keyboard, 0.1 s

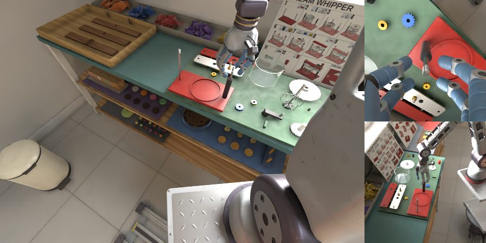R 172 378 471, 0 100 2, -98 1 -20, 36, tips 19 -26 147, 18 26 147, -18 25 147, -18 -25 147. Head -5 56. Camera 534, 0 83 55, 100 0 0

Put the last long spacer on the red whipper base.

> d2 r20 x1
